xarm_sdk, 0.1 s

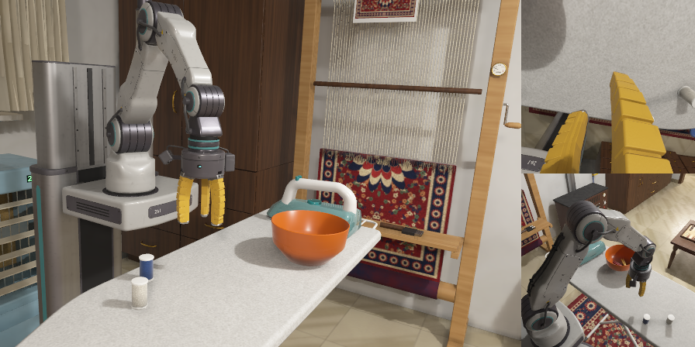R 434 -159 1001, 0 0 -100, 47 -88 0, 56. Camera 969 -864 1288, -48 85 -20, 86 50 5
arm.set_servo_cartesian([433.6, -158.8, 1000.8, -180.0, 0.1, 28.2])
arm.set_gripper_position(473)

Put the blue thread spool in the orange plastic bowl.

arm.set_servo_cartesian([405.8, -202.2, 994.8, -180.0, 0.1, 28.2])
arm.set_gripper_position(465)
